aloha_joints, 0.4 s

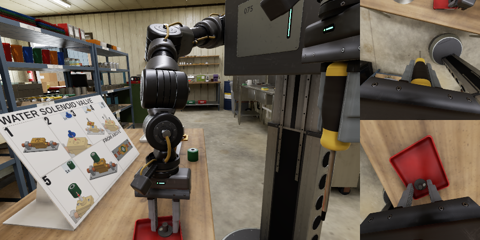R joints 78 -18 -121 53 -56 4 113, 522 86 24, 6 7 -100, 81 -59 0, 35. L joints 117 49 -117 135 -74 9 137, 389 312 272, -2 0 -100, -59 -81 1, 29. Torso joints 803. Camera 654 409 336, -47 -85 -23, -87 49 -3
[2.037, 0.850, -2.036, 2.359, -1.288, 0.158, 2.396, 0.26, 1.357, -0.312, -2.119, 0.931, -0.980, 0.071, 1.969, 0.32, 0.803]

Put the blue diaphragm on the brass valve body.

[2.037, 0.848, -2.035, 2.359, -1.288, 0.159, 2.397, 0.00, 1.471, -0.214, -2.014, 1.112, -1.079, 0.056, 2.050, 0.32, 0.803]
